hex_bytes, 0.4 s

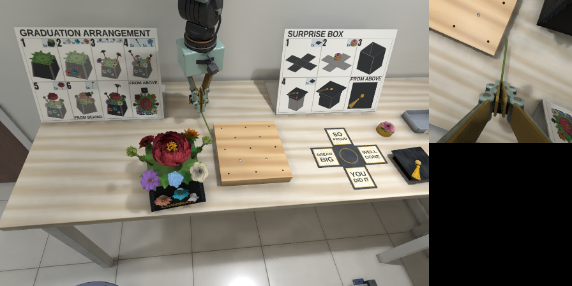R -16 610 628, 0 100 1, -93 1 -37, 3. Base. Camera 671, 5 80 60, 100 -6 0

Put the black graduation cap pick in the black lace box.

802806774800800800FFF800800800
